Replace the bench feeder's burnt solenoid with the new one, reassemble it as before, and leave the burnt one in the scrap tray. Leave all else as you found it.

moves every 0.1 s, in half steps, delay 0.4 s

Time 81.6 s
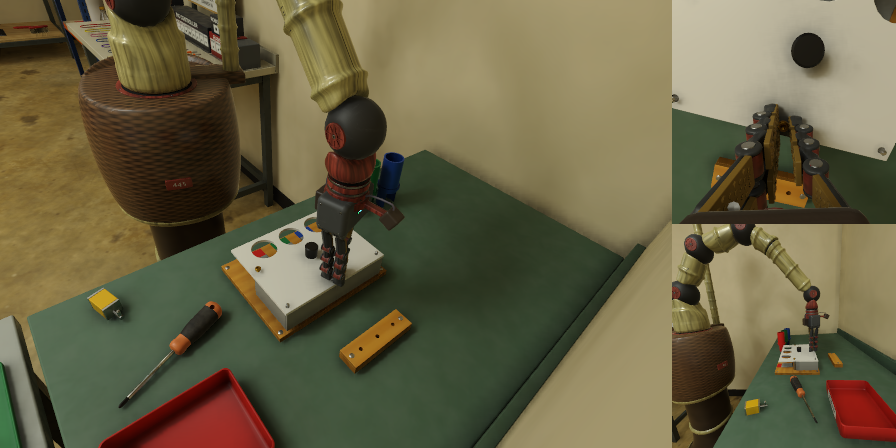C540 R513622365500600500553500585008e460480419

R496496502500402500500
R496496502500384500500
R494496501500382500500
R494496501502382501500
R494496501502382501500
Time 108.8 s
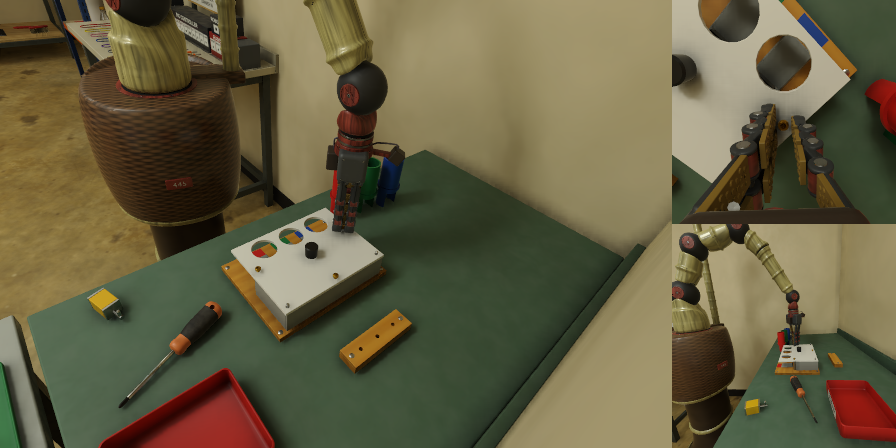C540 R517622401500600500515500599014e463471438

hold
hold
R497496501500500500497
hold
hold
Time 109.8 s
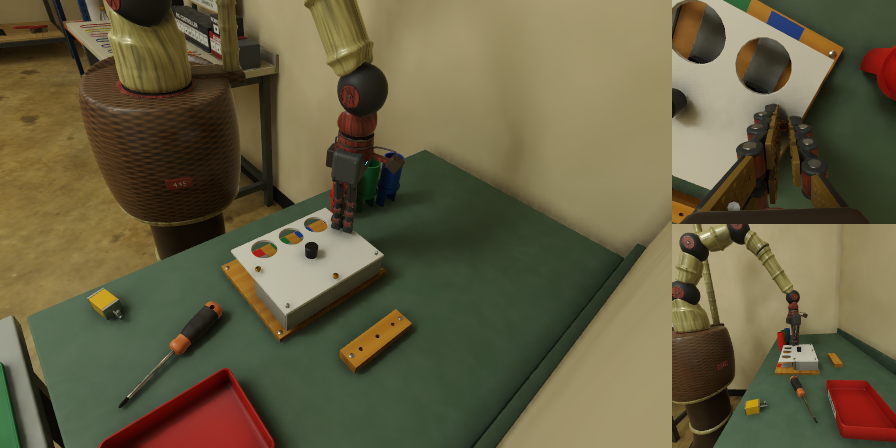C540 R518623401500600500531500595007e463471437

R497496501500382500500
R497496501500382500500
R497496501500382500500
R497496501500382500500
R497496501500382500500
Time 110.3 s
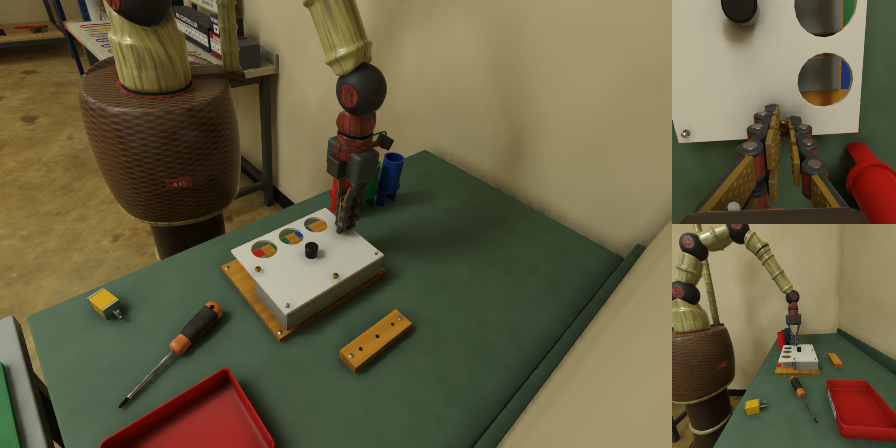C540 R517623401500600500429500570007e463471438

R498496499500382500500
R498496499502382501500
R497496501502382501500
R497496501500382500500
R497496501501382498500
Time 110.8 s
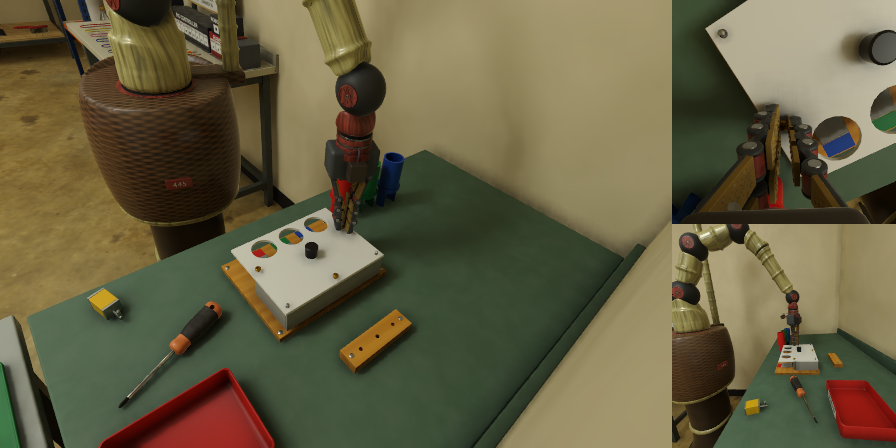C540 R517623400500600500406500466007e463471438

R499496502501382498500
R499496502500382500500
R499496502500382500500
R499496502500382500500
R498496503500382500500
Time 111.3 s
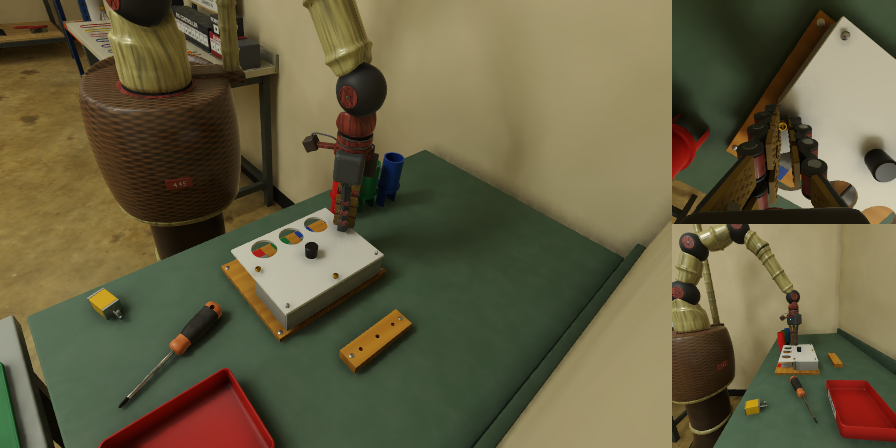C540 R517622400500600501489501401007e463471437

R496496502500382500500
R496496502500382500500
R496496502501382498500
R496496502503382499500
R496496502500382500500
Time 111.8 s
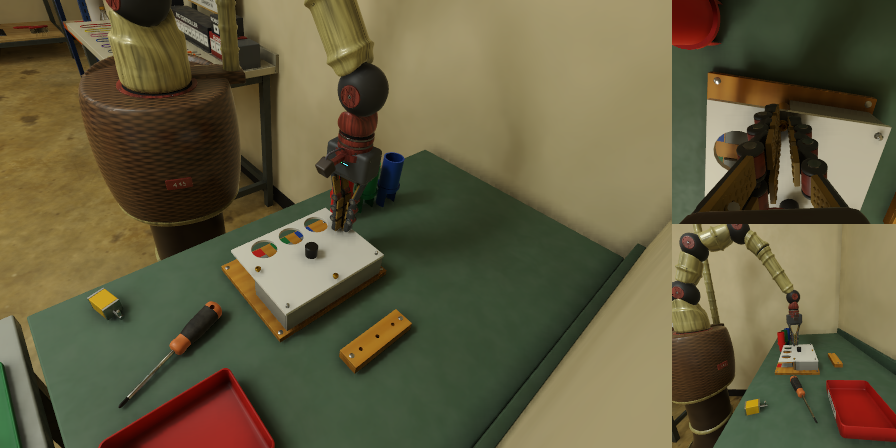C540 R518622400500600500585500447007e463471437

R496496502500392500508
R496496502500434500500
R497496501500486500500
R497496501500546500500
R497496501500594500500
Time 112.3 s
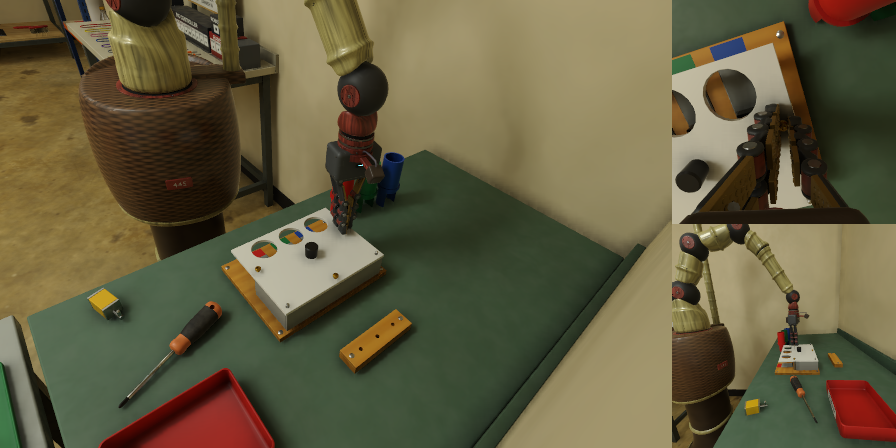C540 R518622401500600500585500553007e463471438

R496494500500616500500
R494494501500620500500
R496496502500620500500
R498496499500618500500
R498496499499618502500
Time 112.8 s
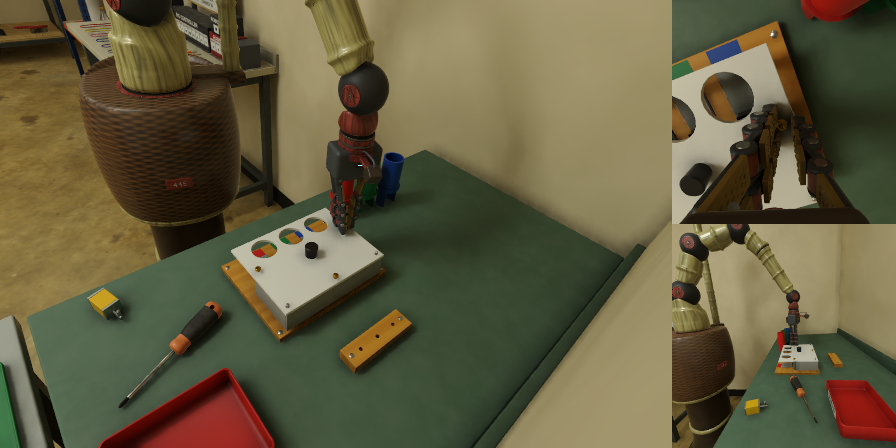C540 R518622400500600500596500528014e463471438

R498496499499618502500
R497496501498616499500
R497496501498616499500
R494496501500618500500
R496496502500618500500
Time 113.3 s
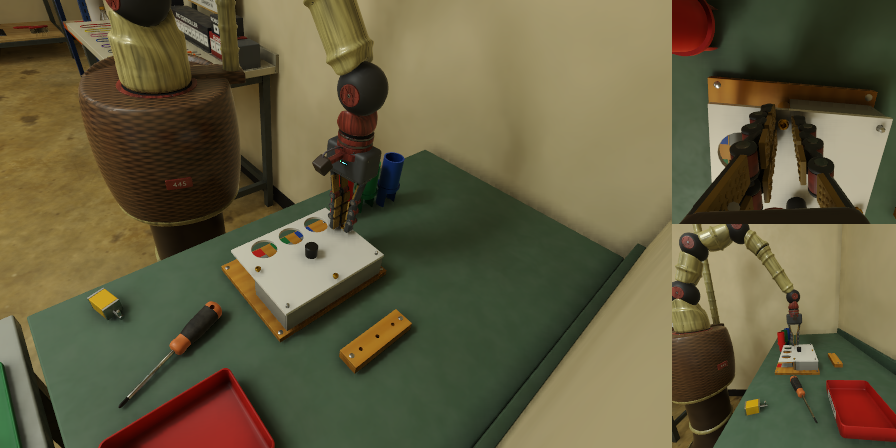C540 R517622400500600500566501425015e463471437

R497498501500618500500
R497496501500618500500
R496496502500618500500
R496496502500618500500
R496496502500616500500
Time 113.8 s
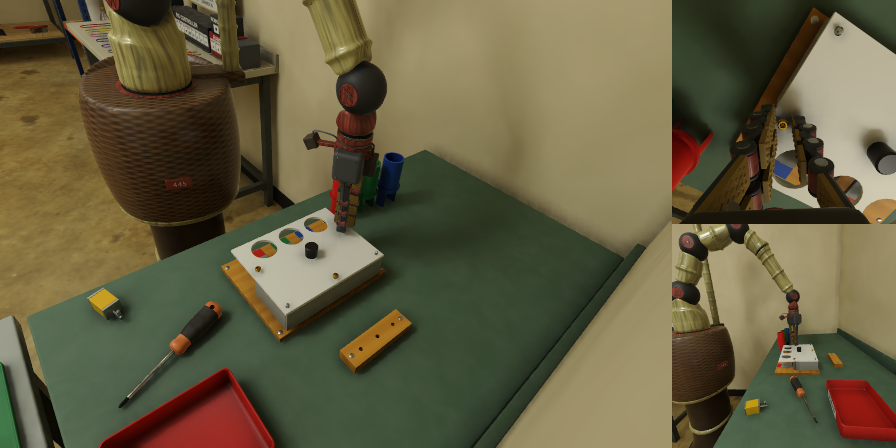C540 R517622400500600500462500408015e463471437

R498496503500616500500
R498496503497618501500
R499496502497618501500
R499496502500618500500
R497496501500618500500
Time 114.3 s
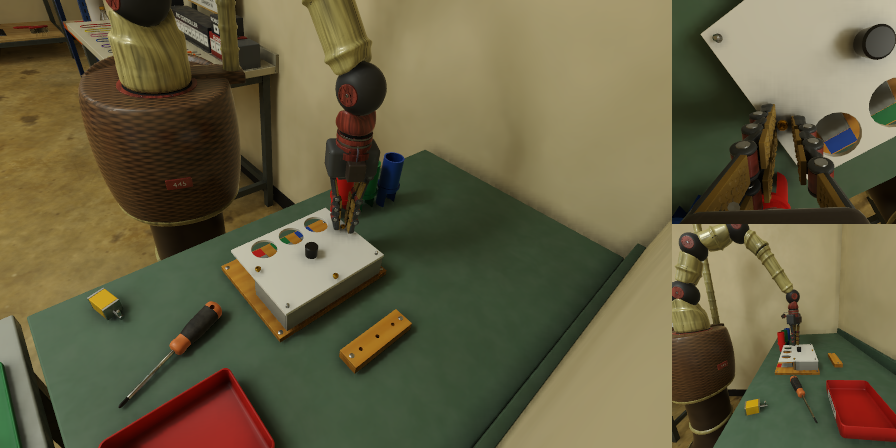C540 R517622400500600500400500494015e462471437

R497498501498618499500
R499498502498618499500
R498496503500616500500
R499496502500608500492
R497498501498570499500
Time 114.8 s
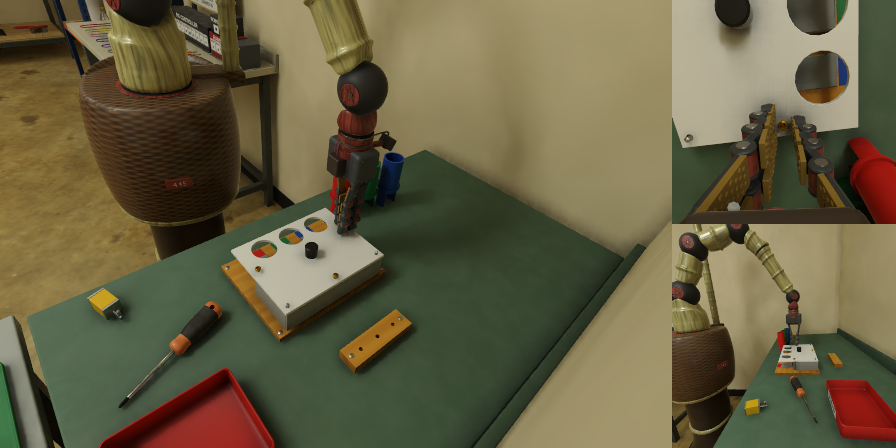C540 R517622400500600500451500587015e463471438

R497500501498526499500
R497498501500504500500
hold
hold
hold
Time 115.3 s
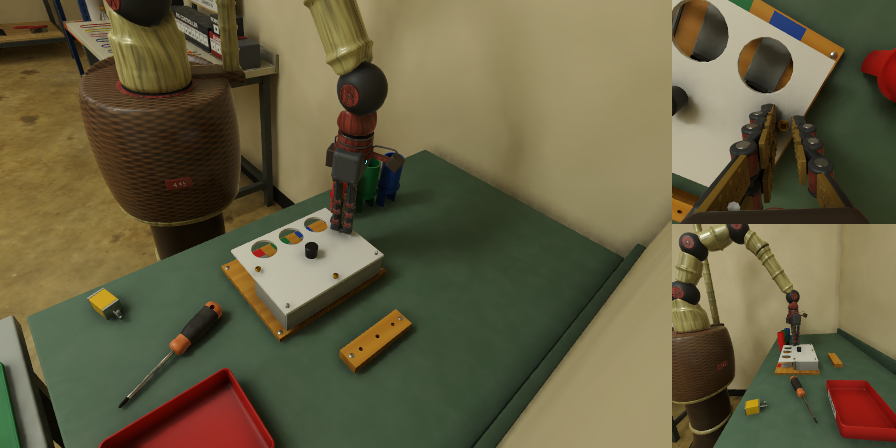C540 R517622401500600500535500594014e463471438

hold
R497496501500450500500
R497496501500400500500
R497496501501384498500
R497496501501382498500
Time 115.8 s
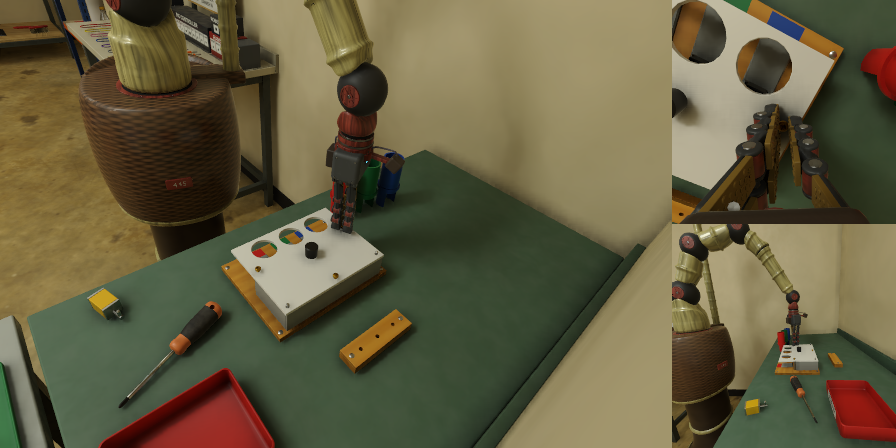C540 R517623401500600500535500594008e463471438

R497496501500382500500
R497496501500382500500
R497496501500382500500
R497496501501382498500
R497496501501382498500
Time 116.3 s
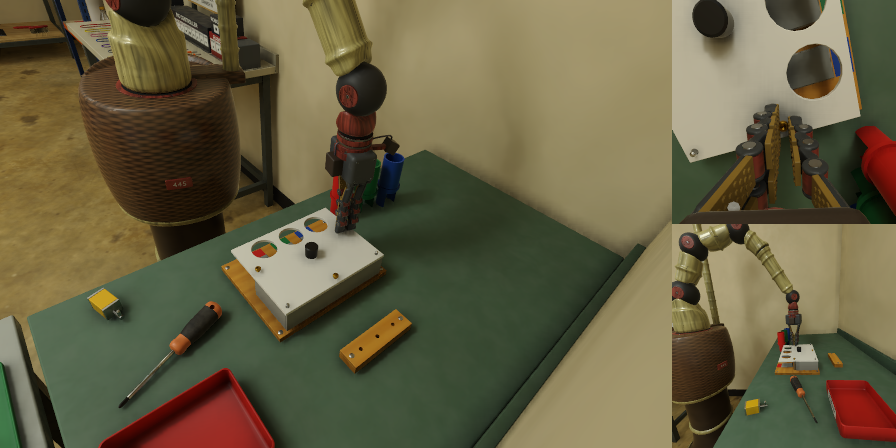C540 R517623401500600500446500584008e463471438

R497496501500382500500
R497496501500382500500
R497496501500382500500
R497496501500382500500
R497496501500382500500
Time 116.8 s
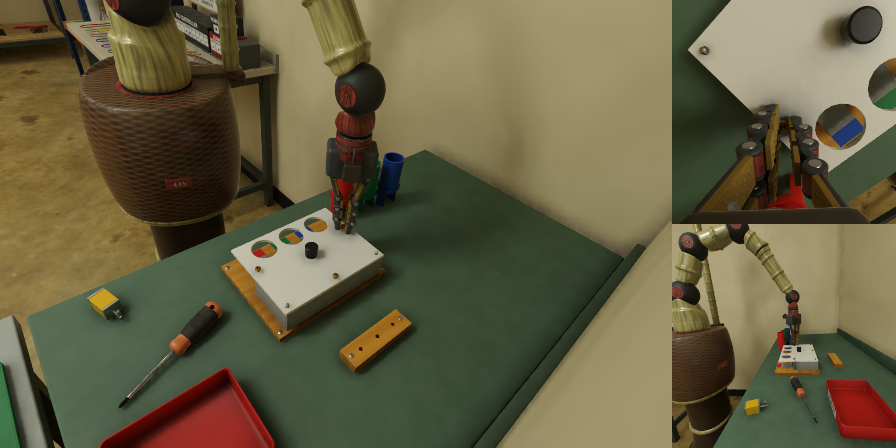C540 R517622400501600500401501488008e462471437

R497496501500382500500
R497496501500382500500
R497496501500382500500
R497496501500382500500
R499496502500382500500
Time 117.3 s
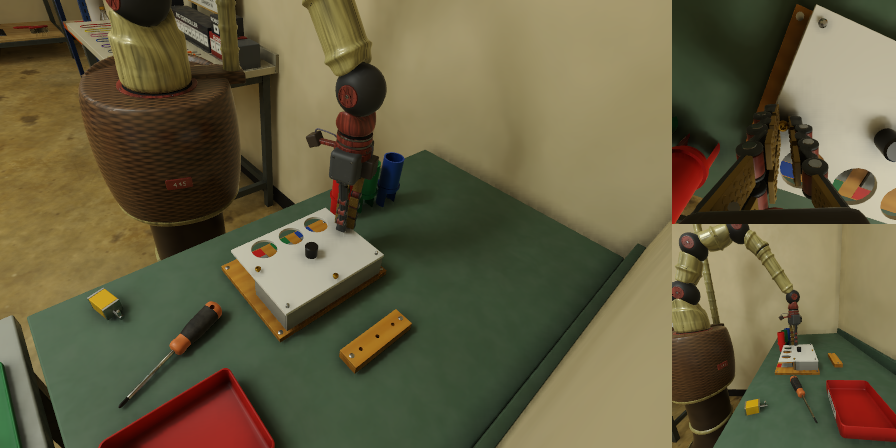C540 R517622400500600500467500405008e463471437

R499496502500382500500
R499496502500382500500
R497496501500382500500
R497496501500382500500
R496496502500382500500
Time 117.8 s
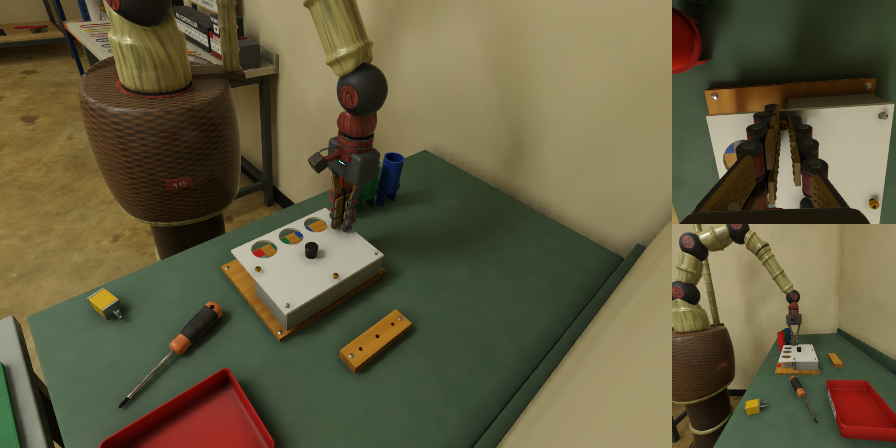C540 R518622400500600500571500429008e463471437

R496496502501382498500
R496496502501390498507
R497496501500432500500
R497494501500486500500
R497494501500548500500
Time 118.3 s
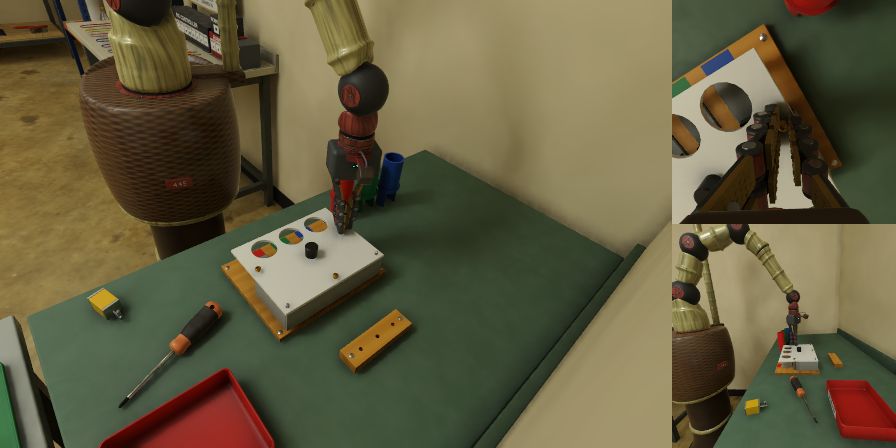C540 R518622401500600500594500533008e463471438

R497494501498596499500
R497496501498614499500
R497496501500618500500
R498496499500618500500
R498496499500618500500
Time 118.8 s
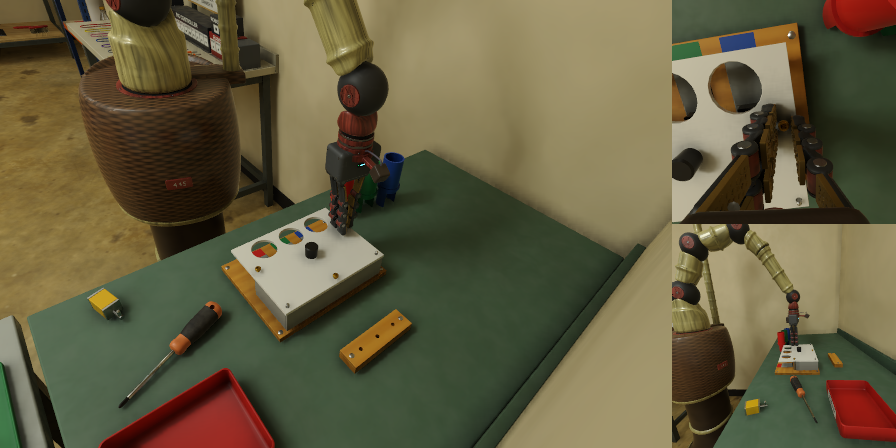C540 R518622400500600500588500547015e463471438

R497496501500618500500
R497496501499618502500
R497496501499618502500
R497498501500616500500
R496498502500616500500
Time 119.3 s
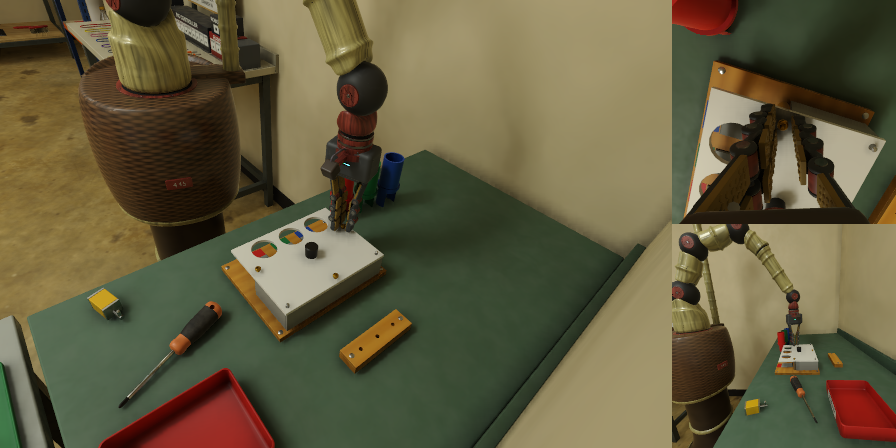C540 R518622400500600500581500441015e463471437

R494496501500618500500
R496496502498618499500
R496496502498618499500
R496496502500618500500
R497496501500618500500
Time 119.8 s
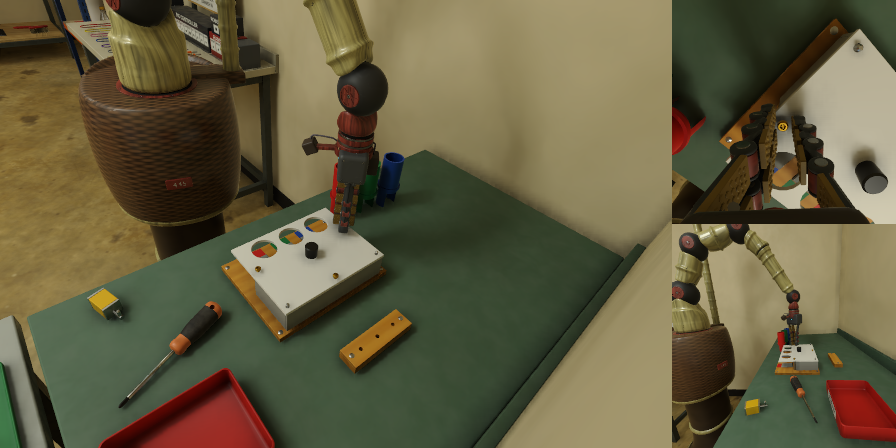C540 R517622400500600501483500401015e463471437

R497496501500618500500
R498496503500618500500
R498496503500616500500
R498496503500616500500
R499496502500618500500
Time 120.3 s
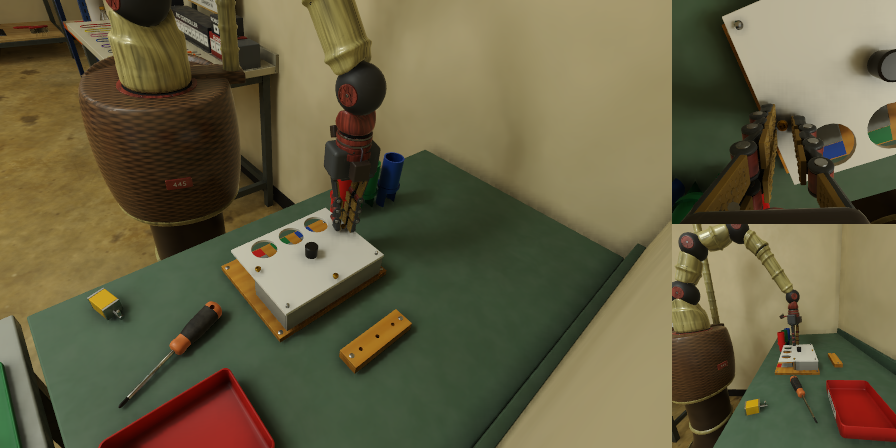C540 R517622400500600500404500473015e462471438

R499496502498618499500
R497496501497618501500
R497496501500618500500
R499496502500616500500
R499498502500608500492
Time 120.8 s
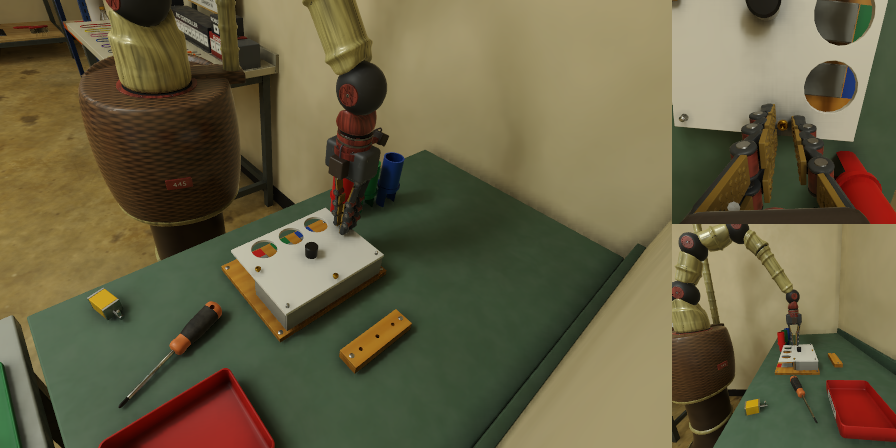C540 R517622401500600500433500574015e462471438

R499498502500570500500
R497498501500526500500
hold
hold
hold
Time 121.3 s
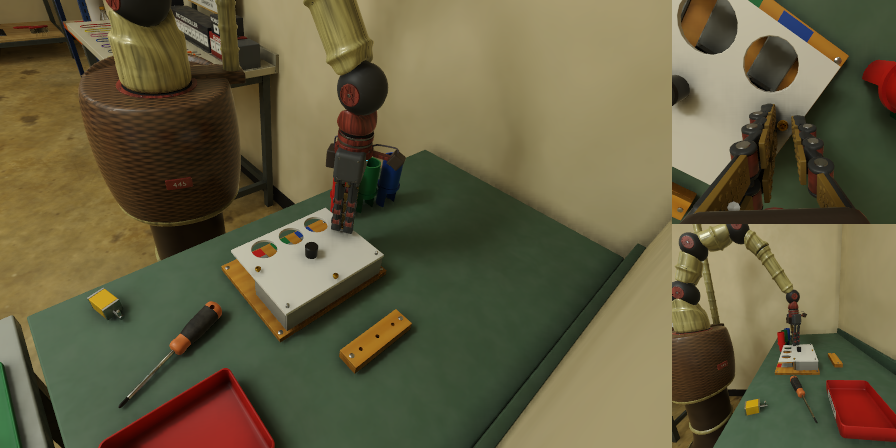C540 R518622401500600500530500595015e463471438

hold
hold
hold
R497496501498450499500
R496496502500400500500
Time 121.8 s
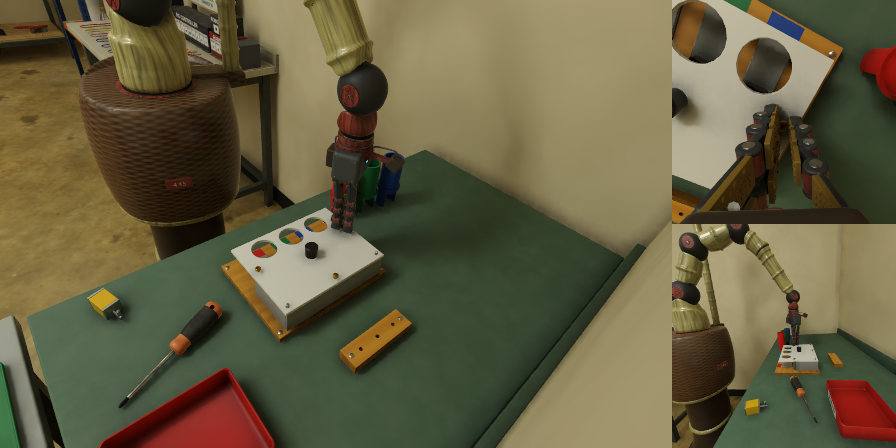C540 R517622401500600500535500594008e463471438

R497496501500384500500
R497496501500384500500
R497496501501382498500
R496496500501382498500
R496496500500382500500
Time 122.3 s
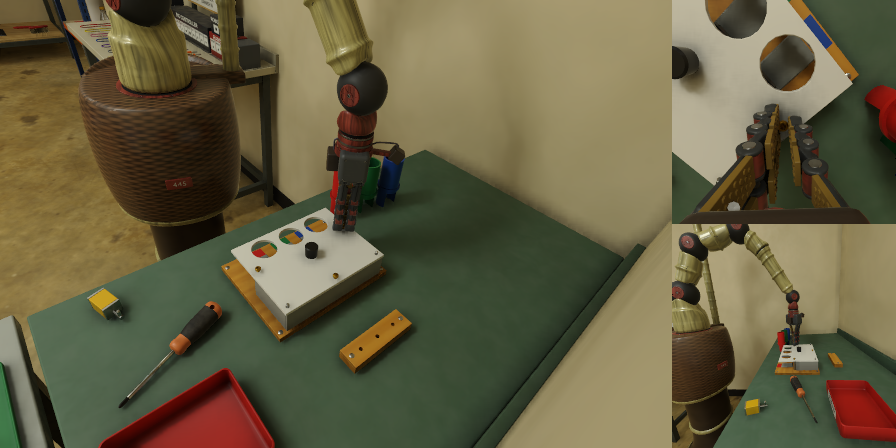C540 R517622401500600500488500599008e463471438

R497496501500382500500
R497496501500382500500
R497496501500382500500
R497496501500382500500
R497496501502382501500
